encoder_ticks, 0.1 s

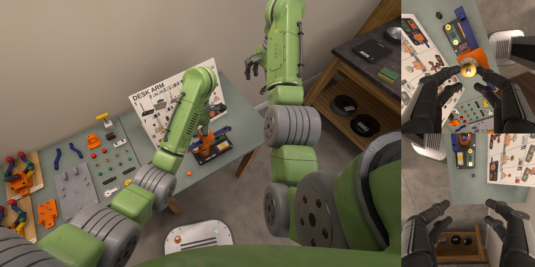R joints 14 13 79 22 118 149 85, 566 -325 338, 0 -1 -100, 94 33 0, 66, tips 19 -41 146, 18 41 147, -18 41 146, -18 -41 146. L joints -35 23 16 79 106 164 134, 478 -83 222, 0 1 -100, -99 12 1, 27, tips 19 22 147, 18 -21 147, -18 -19 146, -18 20 146. Torso joints 842. Base. Camera 99 -14 871, 48 -9 -87, -19 -98 0
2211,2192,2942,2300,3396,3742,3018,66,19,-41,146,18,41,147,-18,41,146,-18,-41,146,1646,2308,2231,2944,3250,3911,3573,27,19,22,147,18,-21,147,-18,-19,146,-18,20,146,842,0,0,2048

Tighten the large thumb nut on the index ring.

2212,2192,2943,2299,3396,3742,3018,66,19,-41,146,18,41,147,-18,41,146,-18,-41,146,1647,2307,2237,2935,3263,3896,3518,9,19,3,139,18,6,135,-18,4,136,-18,-3,136,842,0,0,2048
